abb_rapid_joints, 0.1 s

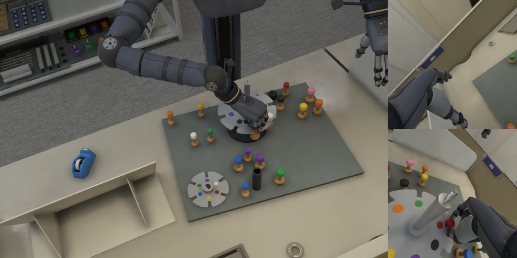R joints 71 41 -88 102 72 -43 3, 524 -56 116, 3 5 -100, 50 87 6, 9, tips 15 32 124, 15 66 125, 7 45 62, -10 43 56, -22 42 51. L joints 62 46 -39 109 51 -97 41, 570 250 302, 0 0 -100, -100 0 0, 96, tips 15 12 123, 21 -106 124, 4 -106 125, -13 -107 122, -28 -104 102. Torso joints 680. Camera 1249 -313 1045, -63 6 -77, 21 97 -10
T_ROB_R: MoveAbsJ [71.5,40.9,-88.1,102.5,71.7,-42.9,3.3], vmax, fine, tool0;
T_ROB_R: g_MoveTo 8.8;
T_ROB_R: Set_thumb [14.8,31.5,123.8];
T_ROB_R: Set_index [15.3,65.9,125.2];
T_ROB_R: Set_middle [6.8,44.7,62.4];
T_ROB_R: Set_ring [-10.1,43.1,55.7];
T_ROB_R: Set_little [-22.0,42.1,51.0];
T_ROB_L: MoveAbsJ [61.6,46.4,-39.1,109.2,51.2,-96.9,40.8], vmax, fine, tool0;
T_ROB_L: g_MoveTo 96.0;
T_ROB_L: Set_thumb [15.0,12.0,123.1];
T_ROB_L: Set_index [21.1,-105.7,124.2];
T_ROB_L: Set_middle [4.0,-106.2,125.3];
T_ROB_L: Set_ring [-12.5,-106.9,121.5];
T_ROB_L: Set_little [-28.1,-104.4,102.2];
Set_torso [680.0];

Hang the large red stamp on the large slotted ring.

T_ROB_R: MoveAbsJ [71.5,40.8,-88.1,102.4,71.8,-43.0,3.3], vmax, fine, tool0;
T_ROB_R: g_MoveTo 0.0;
T_ROB_R: Set_thumb [15.9,41.0,120.9];
T_ROB_R: Set_index [16.6,56.1,122.5];
T_ROB_R: Set_middle [6.8,44.8,62.3];
T_ROB_R: Set_ring [-10.2,43.4,55.5];
T_ROB_R: Set_little [-21.7,42.2,51.1];
